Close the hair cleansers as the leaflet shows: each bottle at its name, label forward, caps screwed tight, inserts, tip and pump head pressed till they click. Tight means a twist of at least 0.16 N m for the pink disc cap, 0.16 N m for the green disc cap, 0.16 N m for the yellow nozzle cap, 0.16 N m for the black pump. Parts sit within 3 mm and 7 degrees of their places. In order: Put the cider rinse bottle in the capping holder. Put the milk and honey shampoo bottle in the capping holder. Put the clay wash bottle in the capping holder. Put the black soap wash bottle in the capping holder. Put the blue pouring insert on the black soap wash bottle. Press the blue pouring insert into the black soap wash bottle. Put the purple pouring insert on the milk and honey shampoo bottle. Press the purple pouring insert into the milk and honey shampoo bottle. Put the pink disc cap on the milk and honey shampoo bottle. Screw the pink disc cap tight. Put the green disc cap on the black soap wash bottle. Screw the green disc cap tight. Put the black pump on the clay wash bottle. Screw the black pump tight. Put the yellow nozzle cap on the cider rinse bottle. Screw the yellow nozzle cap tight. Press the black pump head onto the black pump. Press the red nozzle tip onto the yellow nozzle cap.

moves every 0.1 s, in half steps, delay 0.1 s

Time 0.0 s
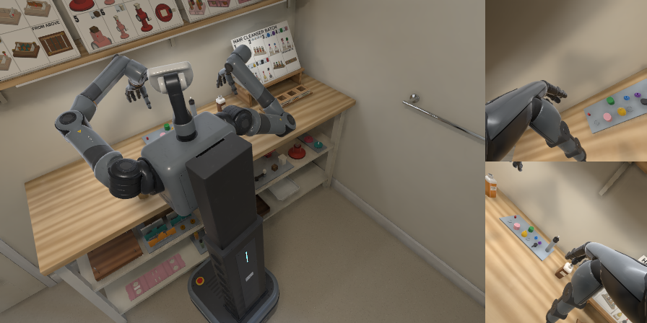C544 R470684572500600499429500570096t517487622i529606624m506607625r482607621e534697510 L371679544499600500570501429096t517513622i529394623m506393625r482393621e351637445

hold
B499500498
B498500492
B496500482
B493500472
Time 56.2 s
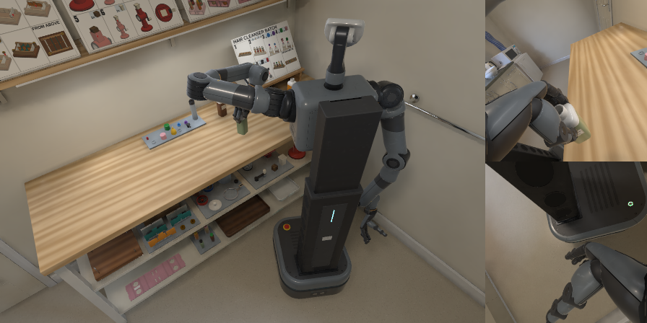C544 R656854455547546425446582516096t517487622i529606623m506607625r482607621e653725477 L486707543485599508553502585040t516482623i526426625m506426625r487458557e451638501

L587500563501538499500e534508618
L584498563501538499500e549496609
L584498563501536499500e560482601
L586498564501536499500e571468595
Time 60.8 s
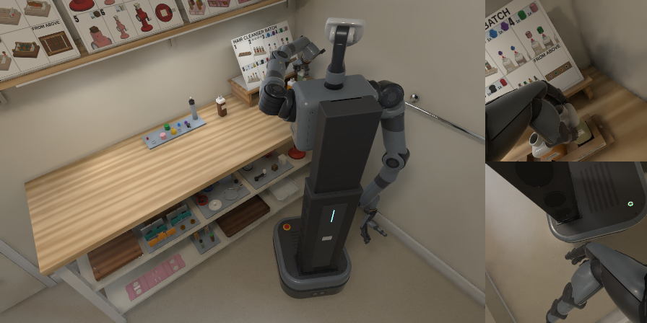C544 R656854455547546425446582516096t517487622i529606623m506607625r482607621e653724478 L578719661511599510557502418040t517482623i526426625m506426625r486457556e533652566

L500508500
L500510500
L500518497
L499526499
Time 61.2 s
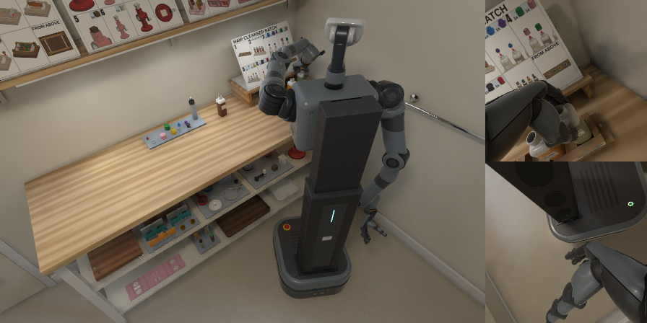C544 R656854455547546425446582516096t517487622i529606623m506607625r482607621e653724478 L578722661511599510557502418040t517482623i526426625m506426625r486457556e533653566

L500526500
L500522500
L500516500
L499508499
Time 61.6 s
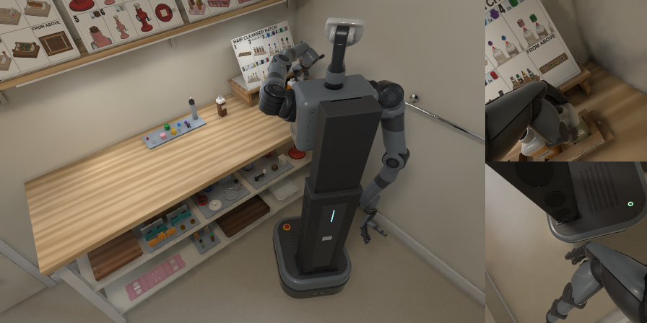C544 R656854455547546425446582516096t517487622i529606623m506607625r482607621e653724478 L578727661511599510557502418040t517482623i526426625m506426625r486457556e534656565

L499502499t501474493
hold
hold
Lt501480496i499510498m500510497
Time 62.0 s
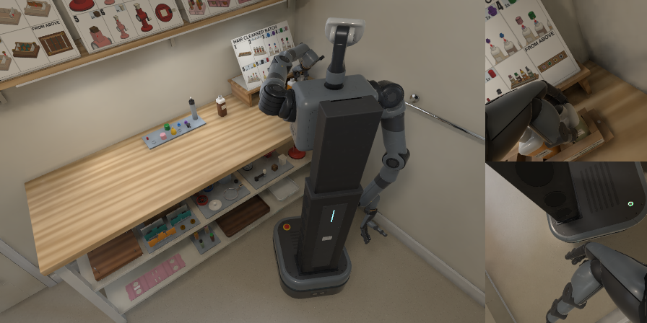C544 R656854455547546425446582516096t517487622i529606623m506607625r482607621e653724478 L578728661511599510557502418040t517482623i526426625m506426625r486457556e535657565

Lt500493499i500503499m500504499
Lt500501500i500499500m500499500
Lt500501500i500499500m500499500
Lt500501500i500498500m500498500
L500496500t500502500i500498500m500498500
L500476500t500505500i501495500m500494500r500501502
L500454500t500510500i501490500m500490500r500501505
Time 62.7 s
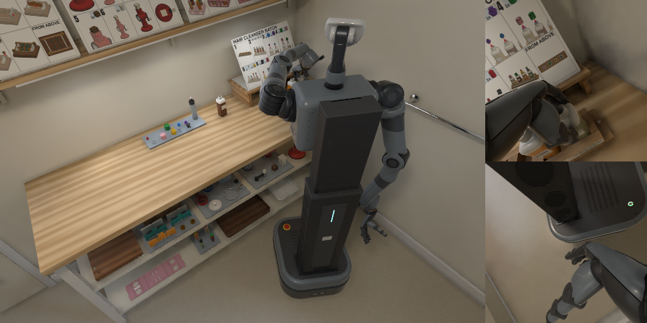C544 R656854455547546425445582516096t517487622i529606623m506607625r482607621e653724478 L578728661511599510557502418046t516486623i526423625m506423625r486457556e535657565

L497432497t500508500r500501505
L490426493t500504500r500501505
L461448474r500501505
L431480453499498501500r500501505
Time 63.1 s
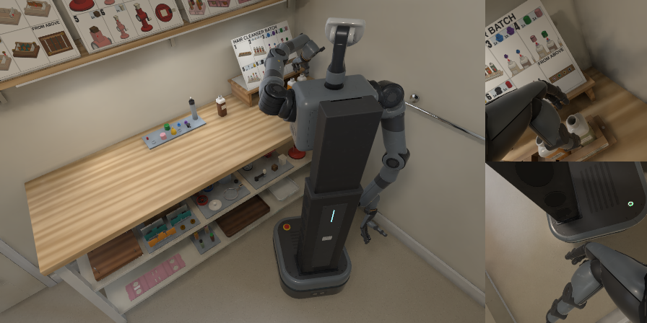C544 R656854455547546425446582516096t517487622i529606623m506607625r482607621e653724478 L577716660511599511557502418063t516494623i527414625m506414625r487459562e530649566

L414498444497496503500
L413502443494498503500
L413504443494498503500
L413504443494498503500
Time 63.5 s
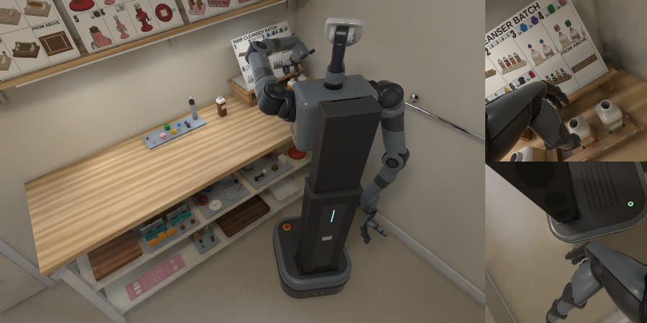C544 R656854455547546425446582516096t517487622i529606623m506607625r482607621e653725478 L560713650510599510558502419064t516494623i527414625m506413625r487460566e509638564

L414504444494496503500
L411504444
L410506446496498504500
L408504450496498504500
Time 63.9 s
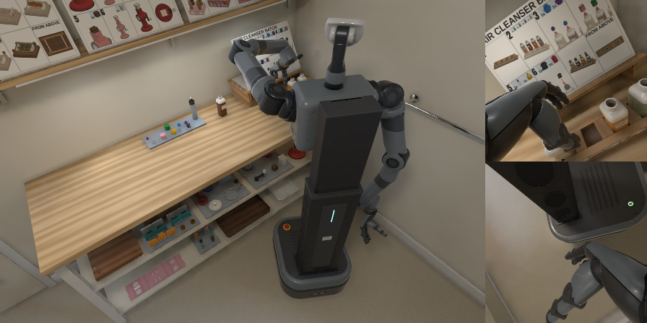C544 R656854455547546425446582516096t517487622i529606623m506607625r482607621e653724478 L539714636508599508560502420064t516494623i527414625m506413625r487460566e491632556

L406502455496496504500
L404500460
L403500467497498503500
L401498471496498504500
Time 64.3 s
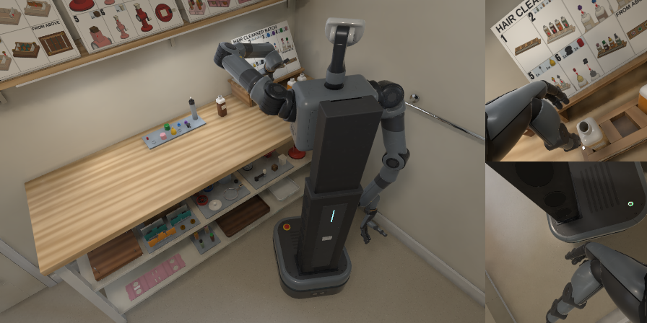C544 R656854455547546425446582516096t517487622i529606623m506607625r482607621e653724478 L519714627505600506561502421064t516494623i527414625m506413625r487460566e477630545

L400496475496496504500
L401496479
L398496485497498503500
L397496489497498503500
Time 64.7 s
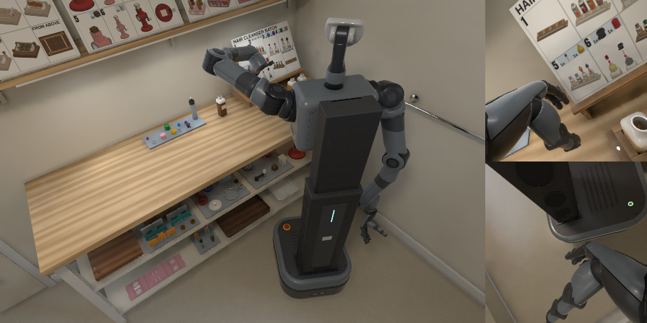C544 R656854455547546425445582516096t517487622i529606623m506607625r482607621e653724478 L497713622503600504563502422064t516494623i527414625m506413625r487460566e466629533

L395496493497496503500
L397496495497496503500
L398496494497498503500e483502466
L398494494497498503500
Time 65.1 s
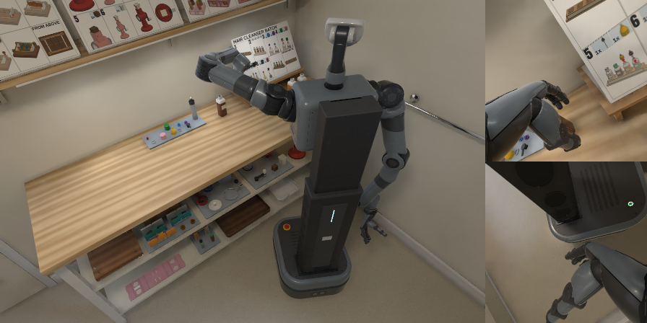C544 R656854455547546425446582516096t517487622i529606623m506607625r482607621e653724478 L475712620501600502564501424064t516494623i527414625m506413625r487460566e459631523

L401498494497498503500
L410510494497498503500
L442524495500498503500
L476532498
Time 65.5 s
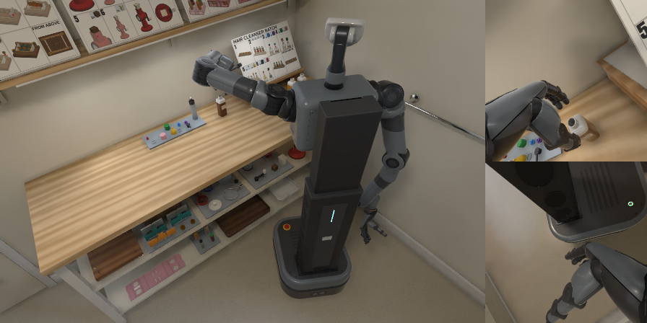C544 R656854455547546425446582516096t517487622i529606623m506607625r482607621e653724478 L455713618499600500565501424064t516494623i527414625m506413625r487460566e457632517

L496524501
hold
L500500500
hold
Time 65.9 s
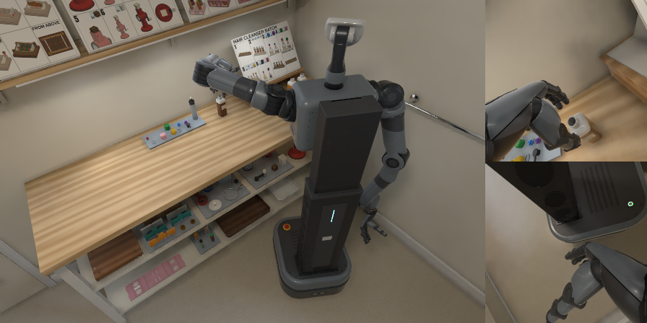C544 R656854455547546425445582516096t517487622i529606623m506607625r482607621e653724478 L453717619499600500566501425064t516494623i527414625m506413625r487460566e456634518

L500504500
L500522500
L501540501
L501550501
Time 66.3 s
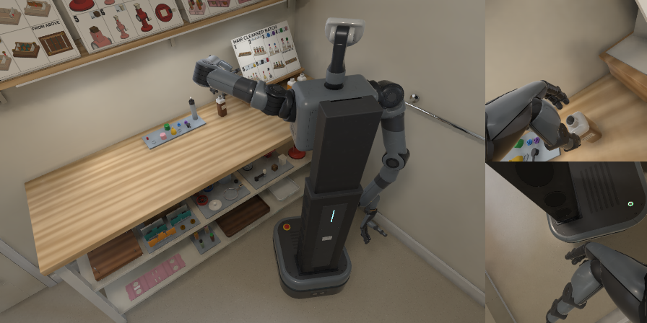C544 R656854455547546425446582516096t517487622i529606623m506607625r482607621e653724478 L453719618499600500566501425064t516494623i527414625m506413625r487460566e456634519

L503550500
L501542499
L500530497e506504514
L499516499
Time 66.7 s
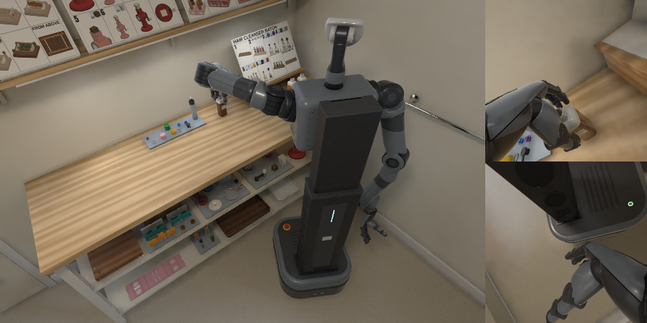C544 R656854455547546425446582516096t517487622i529606623m506607625r482607621e653724478 L453730618499600500566501425064t516494623i527414625m506413625r487460566e457638522

L501504501
hold
hold
Lt500496500i500503500m500503500
Lt500494500i499506500m500505500
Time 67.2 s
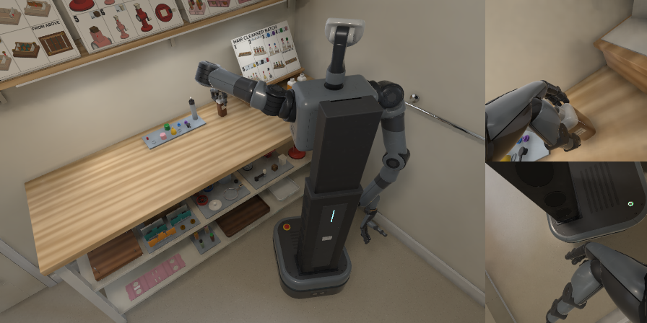C544 R656854455547546425446582516096t517487622i529606623m506607625r482607621e653725478 L453732619499600501566501425064t516494623i527414625m506413625r487460566e458638524

Lm500505500
Lt500495500i499505500m500505500
Lt500496500i500505500m500505500
Lt500496500i500505500m500505500
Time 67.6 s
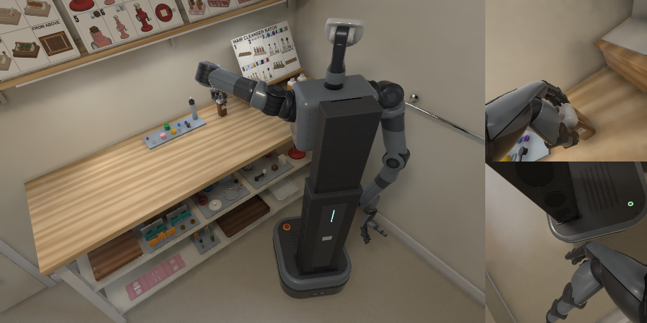C544 R656854455547546425446582516096t517487622i529606623m506607625r482607621e653725478 L453732618499600500566501425051t516487623i527420625m506420625r487460566e458638524

Lt500496500i500505500m500505500
Lt500496500i500505500m500505500
Lt500501500i500499500m500502500
Lt501491499i500503499m500504498r500500499
L500498500t502481497i499508499m500508498r500500497
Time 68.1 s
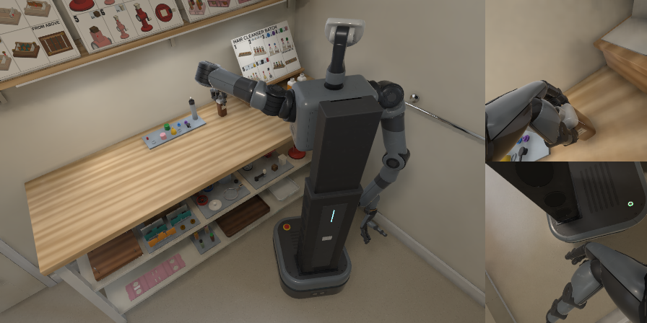C544 R656854455547546425446582516096t517487622i529606623m506607625r482607621e653725478 L453732619499600501566501425043t516485624i526425625m506425625r487460566e458638524

L501482499t502473494i499513498m500512496
L503458500r500500497
L516430502t502474494i499515497m500514496r500500497
L525418503
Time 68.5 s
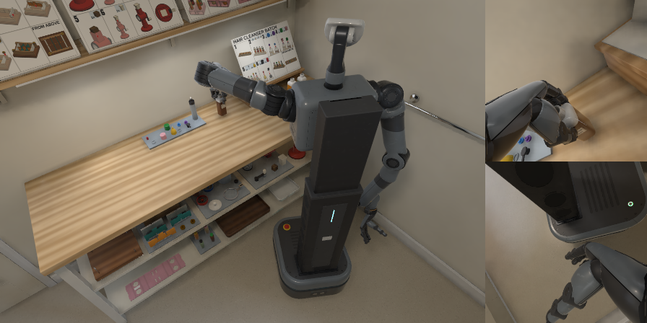C544 R656854455547546425446582516096t517487622i529606623m506607625r482607621e653725478 L454728619499600500566501425040t516482623i526425625m506425625r487459563e457636522

L521442504500502500500i499514497r500500497
L508478503
Lr500499497
L499500501
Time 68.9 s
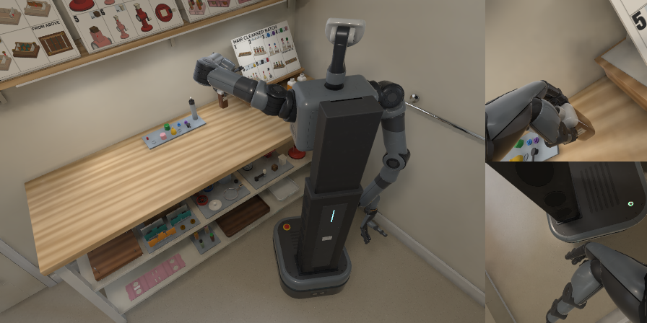C544 R656854455547546425445582516096t517487622i529606623m506607625r482607621e653725478 L457717619498600501565502424040t516482623i526426625m506425625r487459560e457633519

hold
Lr500499498
hold
L501498499
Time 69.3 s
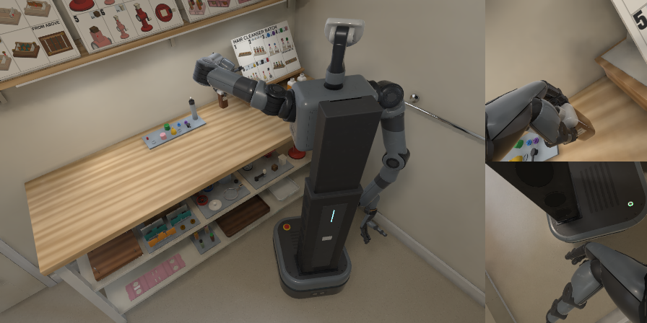C544 R656854455547546425446582516096t517487622i529606623m506607625r482607621e653725478 L457717619499600501565501424040t516482623i526426625m506425625r487458558e457633519

L501498499
hold
hold
L523458503
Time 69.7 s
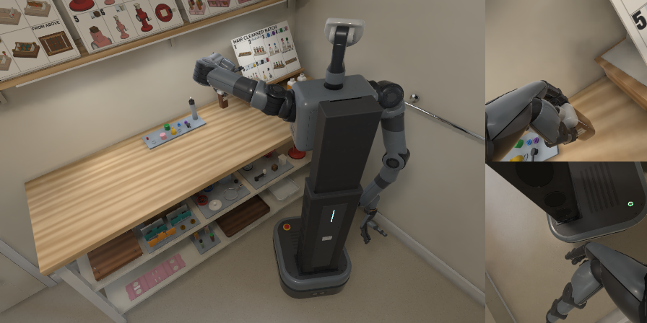C544 R656854455547546425446582516096t517487622i529606623m506607625r482607621e653725478 L457717619499600500565501424040t516482623i526426625m506425625r486458556e457633519

L545418509500502500500
L562402515500504500500
L571410515
L585428518500504500500e521472524
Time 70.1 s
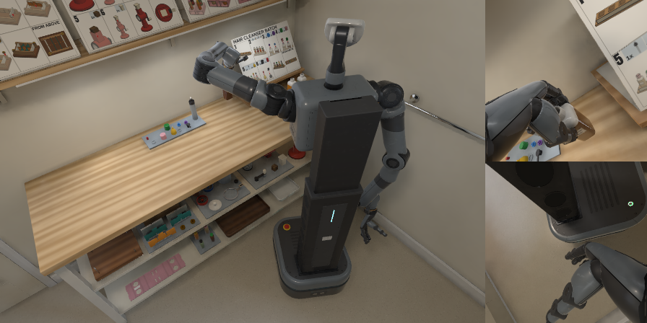C544 R656854455547546425446582516096t517487622i529606623m506607625r482607621e653725478 L467701621499600501564501423040t516482623i526426625m506425625r486458556e458630518

L595446522500504500500
L600468522497504500500
L606484522t504473493r500499500
L609494522500504500500
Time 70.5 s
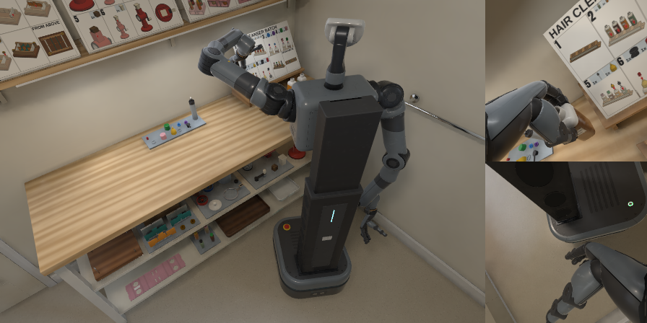C544 R656854455547546425446582516096t517487622i529606623m506607625r482607621e653725478 L487692625499600500562501421040t516482623i526426625m506426625r486458556e463625525

L610496524
L609498525500504500500e553488560
L609498525500504500500
L609498522500504500500
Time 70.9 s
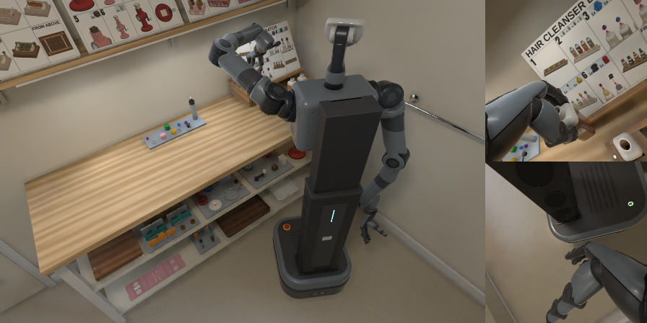C544 R656854455547546425446582516096t517487622i529606623m506607625r482607621e653724478 L511691631499600500560501420040t517482623i526426625m506426625r486457556e473623538

L612498522501504499500
L609500522501504499500
L602510521
L586540516500502500500
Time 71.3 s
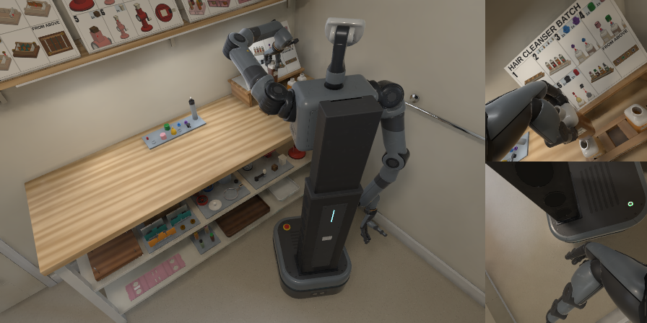C544 R656854455547546425446582516096t517487622i529606623m506607625r482607621e653724478 L535692636499600500558501418040t517482623i526426625m506426625r486457556e487623550

L564570513501502501500
L532592507e535534527
L510596501
L499580499
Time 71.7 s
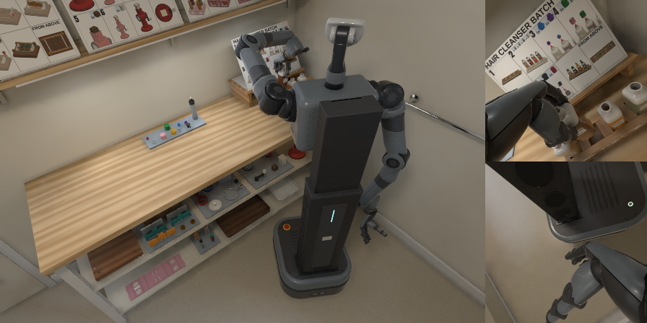C544 R656854455547546425445582516096t517487622i529606623m506607625r482607621e653724478 L546708638498600500557501418040t517482623i526426625m506426625r486457556e498629558

L496552499
L499524499
hold
L501498499
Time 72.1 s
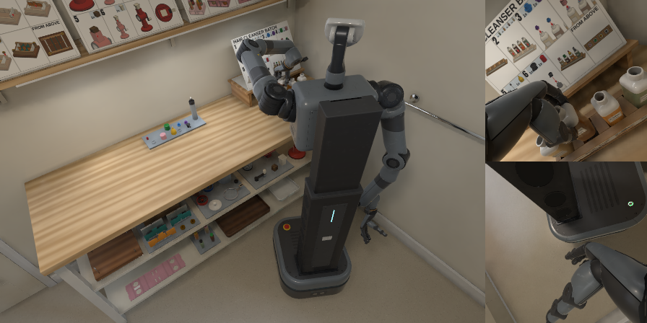C544 R656854455547546425446582516096t517487622i529606623m506607625r482607621e653725477 L546718638498600501557501418040t517482623i526426625m506426625r486457556e500634560

hold
hold
Lt502474493
L499498501
hold
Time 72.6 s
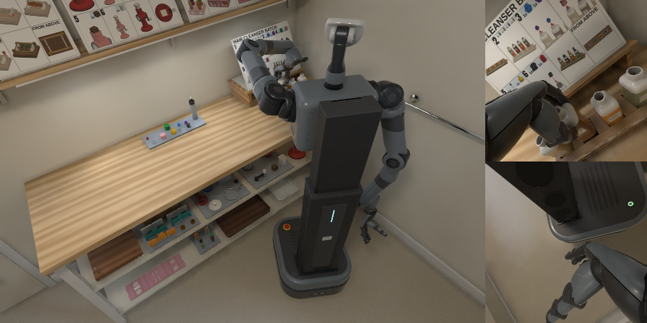C544 R656854455547546425446582516096t517487622i529606623m506607625r482607621e653725478 L546718638498600501557501418040t517482623i526426625m506426625r486457556e500634560

hold
hold
L497506497501500499500
L494512497501500496500
L494512497
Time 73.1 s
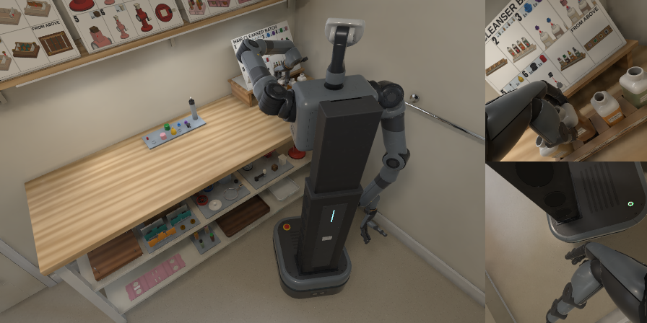C544 R656854455547546425445582516096t517487622i529606623m506607625r482607621e653725477 L546718638499600501557502418040t516482623i526426625m506426625r486457556e500635560

L499510499
L501510499
L501512499
L500518500
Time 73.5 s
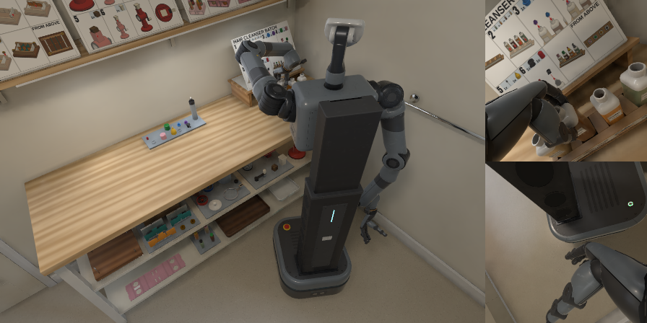C544 R656854455547546425446582516096t517487622i529606623m506607625r482607621e653725477 L545721638500600501557501418040t516482623i526426625m506426625r486457556e499636560

L499524499
L499526499
L500524500
L500516500
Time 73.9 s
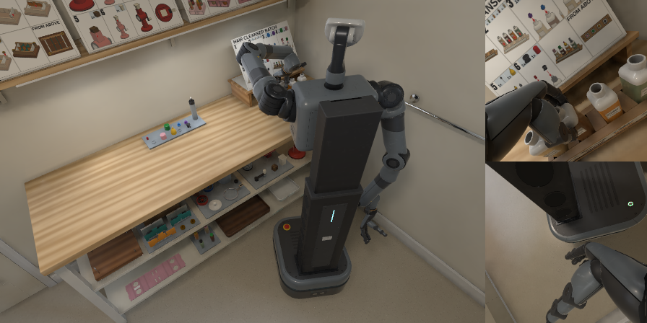C544 R656854455547546425446582516096t517487622i529606623m506607625r482607621e653725477 L545726638500600501557501418040t516482623i526426625m506426625r486457556e500638561

L500508500
L500502500
hold
hold
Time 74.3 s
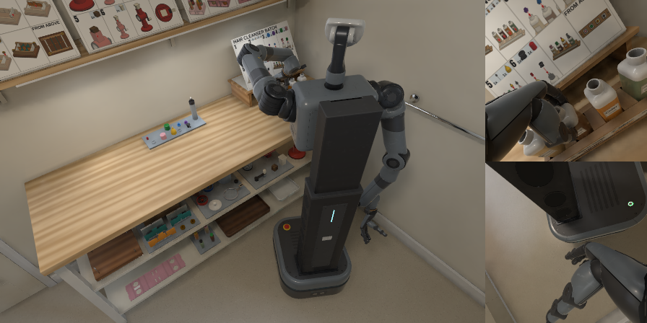C544 R656854455547546425446582516096t517487622i529606623m506607625r482607621e653725477 L545729638500600501557501418041t516483623i526426625m506425625r486457556e500640562

Lt501486498i500507499m500507499
Lt500499500i500501500m500501500
Lt500501500i500499500m500499500
Lt500501500i500498500m500498500
Lt500501500i500498500m500498500
L500494500t500502500i500497500m500497500
L500476500t500508500i501492500m500492500r500502504
L500454500t500509500i501490500m500490500r500503506
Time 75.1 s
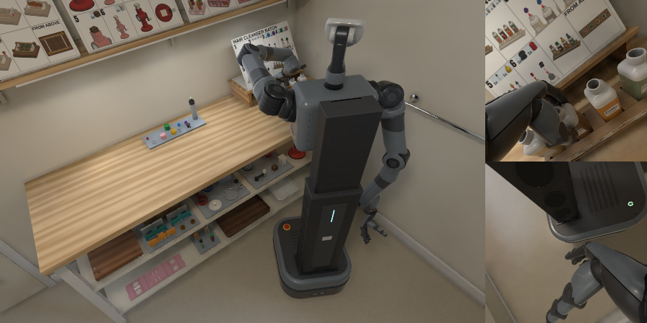C544 R656854455547546425446582516096t517487622i529606623m506607625r482607621e653725478 L545728638500600501557501418046t516485624i526423625m506423625r486457556e500640562

L499432496r500502507
L494422489t501503500r500501506
L478436463500498500500i500499500r500500504
L461460435500494500500
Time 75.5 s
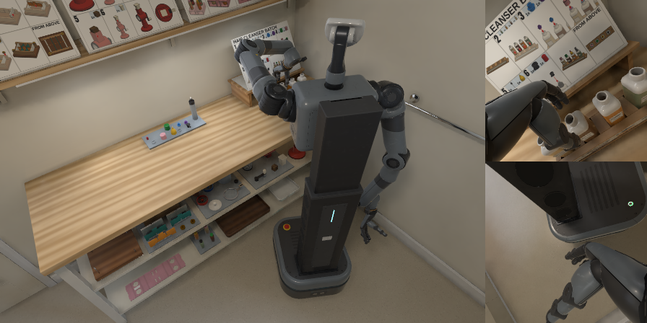C544 R656854455547546425446582516096t517487622i529606623m506607625r482607621e653725478 L545715637500600502557501418064t516494624i527413625m506413625r487460564e497633559

L444478420499492501500r500500501
L433488420499492501500r500500501e437466447
L421494429499494501500
L411498438497494500500
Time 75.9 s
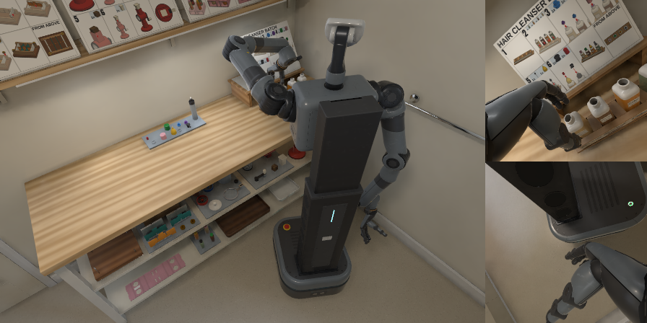C544 R656854455547546425446582516096t517487622i529606623m506607625r482607621e653725478 L534709622500600502561502421065t517494624i527413625m506413625r487460566e484625549

L404500451497492500500t500499500
L400500461497492500500
L397500467499492501500
L396500468499492501500
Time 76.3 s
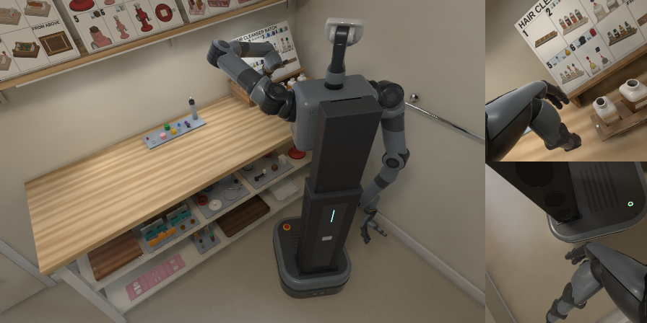C544 R656854455547546425446582516096t517487622i529606623m506607625r482607621e653724478 L514708611500600502565501424064t517494624i527413625m506413625r487460567e470623534

L397500469499492501500e457506425
L397502469500492500500
L400500469500492500500
L398500468499492501500
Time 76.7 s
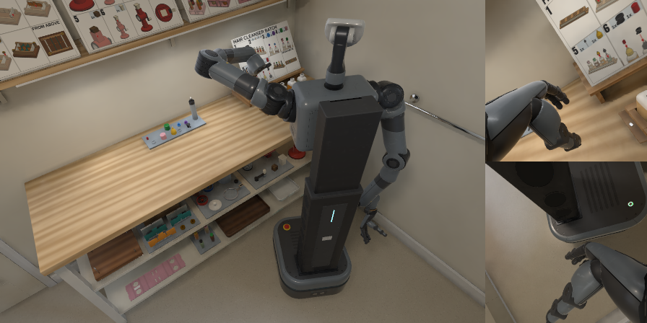C544 R656854455547546425445582516096t517487622i529606623m506607625r482607621e653725477 L491708604500600502569501428064t517493624i527413625m506413625r487460567e459625518

L398500471499492501500
L398500471500492500500
L397500469500492500500
L398500468499492501500
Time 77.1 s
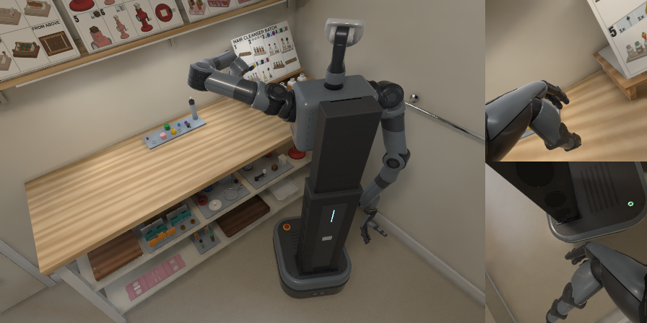C544 R656854455547546425446582516096t517487622i529606623m506607625r482607621e653725477 L472708598499600501573501431064t517493624i527413625m506413625r487460567e454630502

L398500471499492501500
L397500469500492500500
L397498469500494500500
L397498469500494500500
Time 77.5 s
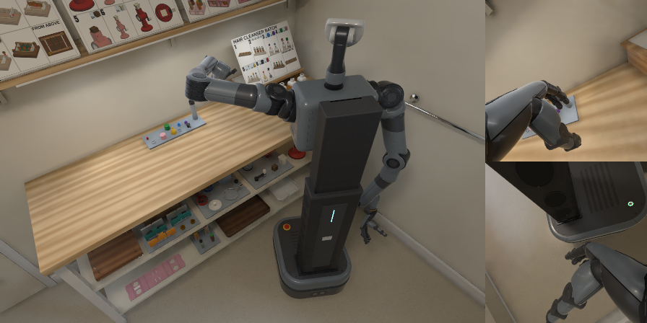C544 R656854455547546425446582516096t517487622i529606623m506607625r482607621e653725477 L447708591499600500577501436064t517493624i527413625m506413625r487460567e452633490

L397500472500492500500
L397506475501492501500
L397516481500492503500
L400528489499492501500
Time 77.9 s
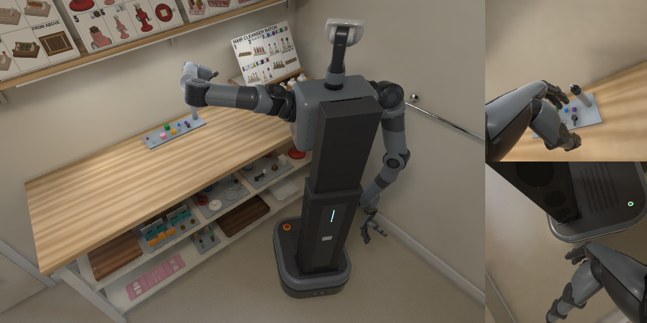C544 R656854455547546425446582516096t517487622i529606623m506607625r482607621e653725477 L425709585500600500580501440064t517493624i527413625m506413625r487460567e453635484

L408544506500492500500
L416558518501492501500
L425570529501492501500
L435576533501494501500
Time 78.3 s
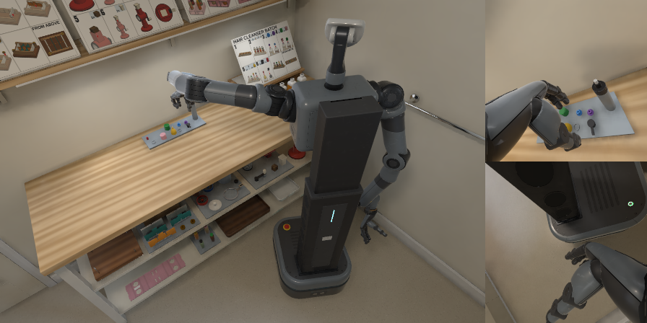C544 R656854455547546425446582516096t517487622i529606623m506607625r482607621e653725477 L404718585499600500583500445064t517493624i527413625m506413625r487460567e452635493

L443578533500494503500
L452578531500494503500
L472568520501496501500
L489552508
